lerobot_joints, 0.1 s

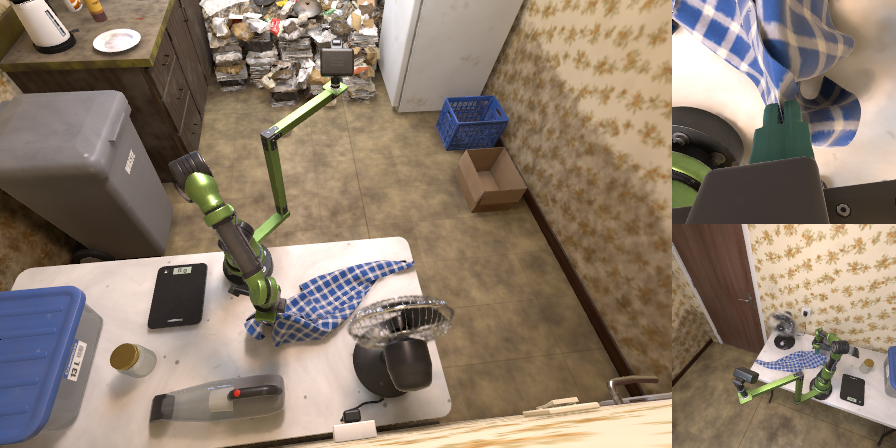R joints -24 -8 -43 132 -25 70 -67, 224 -88 888, -10 3 -99, 54 -84 -8, 3. Camera 534 -223 1819, -32 44 -84, 78 62 3
{"j1.pos": -24.2, "j2.pos": -7.8, "j3.pos": -42.8, "j4.pos": 132.2, "j5.pos": -25.2, "j6.pos": 69.9, "j7.pos": -67.0, "grip.pos": 3}

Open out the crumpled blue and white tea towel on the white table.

{"j1.pos": -24.2, "j2.pos": -7.7, "j3.pos": -42.8, "j4.pos": 132.2, "j5.pos": -25.1, "j6.pos": 70.0, "j7.pos": -67.1, "grip.pos": 0}
